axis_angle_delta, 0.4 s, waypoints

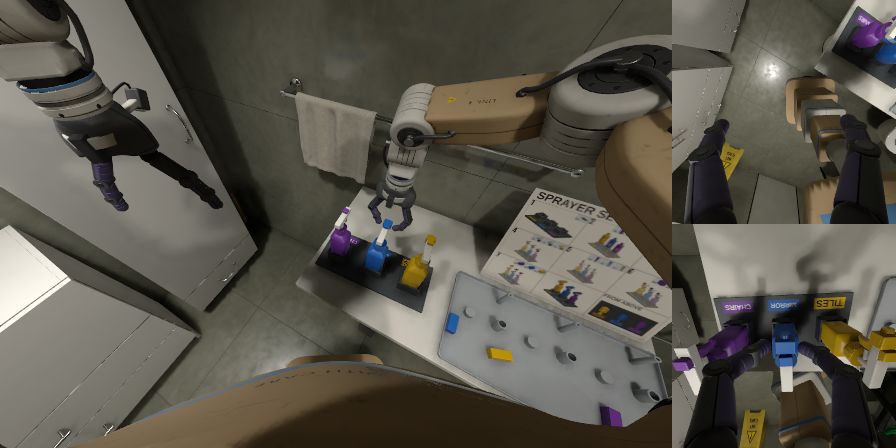R 459 -154 204, 0 -1 -100, -55 -84 1, 31, tips 0 -24 146, 0 24 146. L 343 258 426, 0 0 -100, 0 -100 0, 126, tips 0 75 146, 0 -74 147. Base. Camera 92 -2 687, 61 -2 -79, -3 -100 0

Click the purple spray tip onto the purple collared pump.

right position: -0.1 -0.2 2.3; rotation: -0.09 0.13 -0.99 0.5; gripper: 3.1; thumb: 0.0 0.0 0.0; index: 0.0 0.0 0.0
left position: 0.0 0.0 0.0
base: 0.0 0.0 0.0
